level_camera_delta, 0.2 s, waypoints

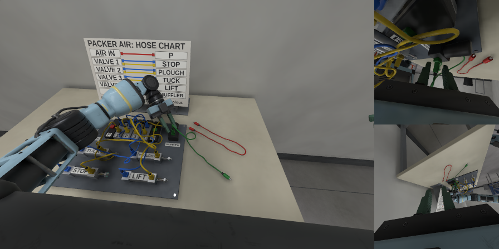R 551 271 238, -67 67 32, -43 0 -90, 25. L -73 447 356, 45 68 -58, 77 3 64, 29. Base. Head 5 50. Camera 522, 0 76 64, 100 0 0

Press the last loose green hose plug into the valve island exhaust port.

R500500500 L487481516 B500500500
